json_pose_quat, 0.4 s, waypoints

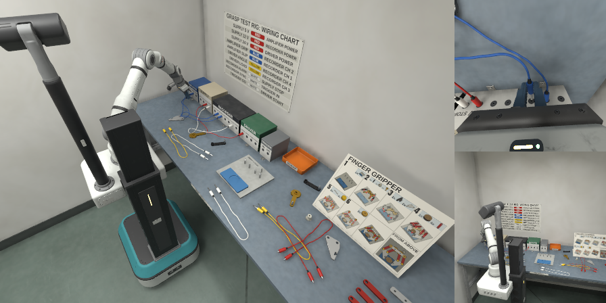R 477 -571 65, 1 -34 -94, 100 4 0, 12. Base. Camera -1013 105 1015, 60 -42 -68, -56 -83 1
{"arm": {"position": [0.477, -0.571, 0.065], "rotation": [0.124, 0.684, 0.709, -0.121], "gripper": 0.012}, "base": [0.000, 0.000, 0.000]}

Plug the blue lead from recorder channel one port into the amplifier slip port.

{"arm": {"position": [0.477, -0.571, 0.063], "rotation": [0.126, 0.683, 0.709, -0.121], "gripper": 0.000}}
